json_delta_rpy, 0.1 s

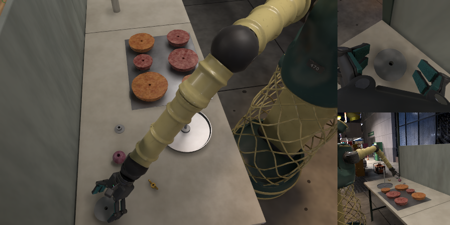R 1041 -146 51, 70 0 -71, -1 -100 0, 112. Base. Camera 980 173 966, -35 -46 -82, -80 60 0

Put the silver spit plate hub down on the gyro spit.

{"arm": {"position": {"x": 3.6, "y": -0.1, "z": -5.6}}}
